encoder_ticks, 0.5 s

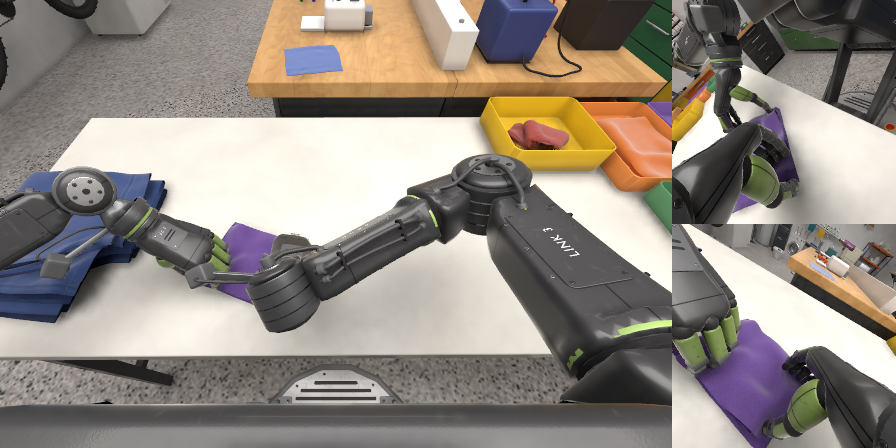R joints 74 1 -100 120 34 -103 124, 320 100 20, 3 17 -99, 100 -7 2, 78, tips 15 1 125, 21 93 125, 4 94 125, -12 90 122, -28 90 109. L joints 34 71 -44 117 108 -75 -70, 314 247 17, -1 -1 -100, 25 97 -2, 34, tips 15 -22 124, 21 -71 125, 4 -71 124, -13 -72 122, -28 -74 109. Torso joints 352. Base. Head 0 55. Camera 93 2 509, 57 0 -82, 0 -100 0
2890,2055,906,3416,2436,873,3459,78,15,1,125,21,93,125,4,94,125,-12,90,122,-28,90,109,2434,2859,1542,3379,3272,1197,1246,34,15,-22,124,21,-71,125,4,-71,124,-13,-72,122,-28,-74,109,352,0,0,2048,2047,2675

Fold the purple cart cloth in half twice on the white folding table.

2889,2054,904,3415,2434,873,3461,78,15,0,125,21,94,126,4,94,125,-12,89,122,-28,91,109,2433,2855,1540,3384,3265,1199,1255,48,15,-17,124,21,-81,125,3,-80,126,-13,-77,122,-28,-79,109,352,0,0,2048,2047,2675
